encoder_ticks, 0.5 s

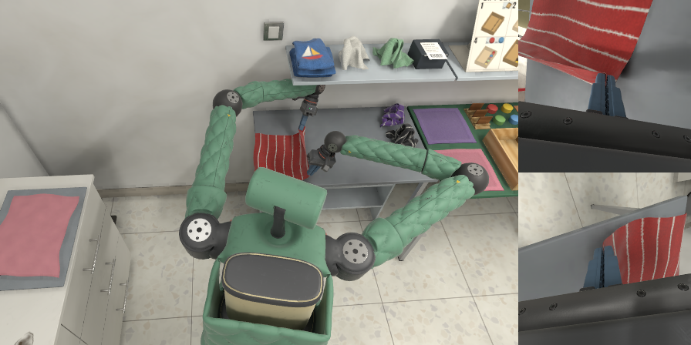R joints 101 54 -102 131 -79 65 -119, 563 -118 797, -7 34 -94, -21 91 35, 2. L joints 102 5 -117 62 132 -105 -32, 832 -57 795, -56 19 -81, 83 19 -53, 2. Torso joints 449. Base. Camera -488 7 2120, 61 6 -79, 14 -99 3
3195,2662,884,3537,1155,2788,691,2,3209,2105,719,2748,3549,855,1680,2,449,0,0,2048

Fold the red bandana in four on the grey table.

3194,2668,885,3536,1157,2791,684,4,3206,2105,725,2745,3550,862,1681,4,449,0,0,2048
